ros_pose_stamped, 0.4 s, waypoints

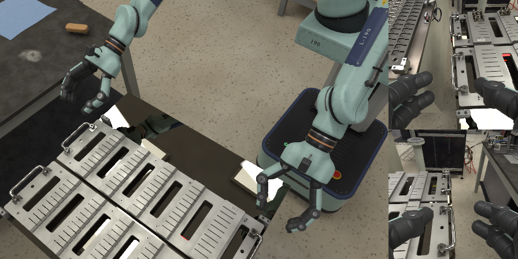R 867 -591 138, 89 1 -46, -1 -100 -4, 56, tips 0 -40 176, 15 38 178, -15 38 178. L 790 29 139, 72 4 -69, 7 -100 2, 56, tips 0 40 176, 15 -38 178, -15 -38 178. Camera 1104 43 852, -43 -36 -83, -63 78 -1
right_pose: {position: {x: 0.8674, y: -0.5909, z: 0.1379}, orientation: {x: -0.856, y: 0.016, z: -0.517, w: 0.013}}
right_gripper: {position: 0.0556}
right_thumb: {thumb_x: 0.0000, thumb_y: -0.0396, thumb_z: 0.1764}
right_index: {index_x: 0.0152, index_y: 0.0384, index_z: 0.1780}
right_middle: {middle_x: -0.0152, middle_y: 0.0384, middle_z: 0.1780}
left_pose: {position: {x: 0.7900, y: 0.0286, z: 0.1386}, orientation: {x: -0.919, y: -0.037, z: -0.392, w: 0.007}}
left_gripper: {position: 0.0557}
left_thumb: {thumb_x: 0.0000, thumb_y: 0.0399, thumb_z: 0.1761}
left_index: {index_x: 0.0152, index_y: -0.0381, index_z: 0.1780}
left_middle: {middle_x: -0.0152, middle_y: -0.0384, middle_z: 0.1778}

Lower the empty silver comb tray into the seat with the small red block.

finished: true
